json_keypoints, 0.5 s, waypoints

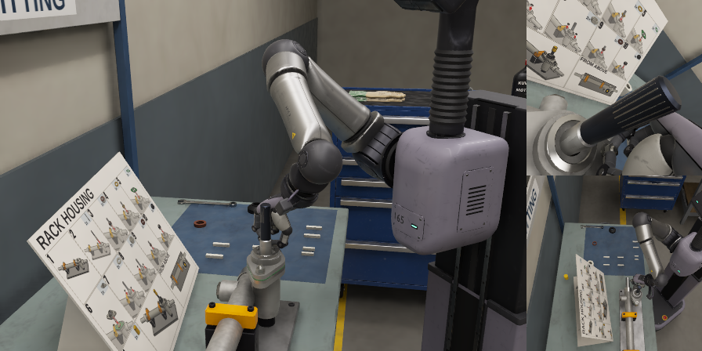R 383 -54 137, 0 0 -100, 34 -94 0, 0, tips 14 30 90, 16 46 91, 5 37 56, -8 34 50. Base. Camera 782 759 572, -41 -86 -31, -90 43 -1
{"arm": {"points": [383.4, -54.0, 257.3, 379.8, -44.8, 137.3, 386.6, -63.6, 137.3], "thumb": [14.1, 30.4, 89.8], "index": [15.8, 46.2, 90.9], "middle": [5.4, 37.0, 56.4], "ring": [-8.3, 34.0, 50.2]}, "base": [0.0, 0.0, 0.000]}

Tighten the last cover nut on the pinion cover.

{"arm": {"points": [384.1, -53.8, 256.5, 377.8, -37.3, 136.5, 389.8, -70.6, 136.5], "thumb": [14.2, 19.8, 91.0], "index": [14.4, 58.2, 91.0], "middle": [5.5, 37.1, 60.8], "ring": [-8.3, 33.9, 54.1]}, "base": [-0.1, 0.1, 0.000]}
